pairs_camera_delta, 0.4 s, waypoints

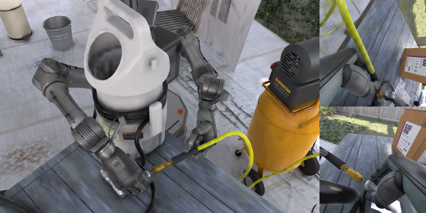R -51 234 916, 40 45 80, 51 61 -60, 23, tips 15 31 148, 24 73 150, 5 71 149, -15 69 145, -32 69 130. L 99 153 926, -72 60 -36, -52 -80 -30, 4, tips 19 -42 147, 19 -73 149, 8 -53 75, -12 -51 66, -26 -49 61. Camera 1667, 0 -69 -72

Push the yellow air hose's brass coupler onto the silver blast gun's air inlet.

R: position x=+5 y=-2 z=+2 rotation rx=-0.1 ry=+0.2 rz=-0.2 grip=-15 thumb thumb_x=+8 thumb_y=+42 thumb_z=-17 index index_x=+0 index_y=-24 index_z=-9 middle middle_x=+0 middle_y=-10 middle_z=-4 ring ring_x=+1 ring_y=-8 ring_z=-3 little little_x=+0 little_y=+0 little_z=+0 | L: position x=-9 y=+4 z=+3 rotation rx=-0.1 ry=+0.4 rz=+0.5 grip=-4 thumb thumb_x=+4 thumb_y=-39 thumb_z=-19 index index_x=+8 index_y=+43 index_z=-22 middle middle_x=+0 middle_y=+0 middle_z=+0 ring ring_x=+0 ring_y=+0 ring_z=+0 little little_x=+1 little_y=+0 little_z=+0
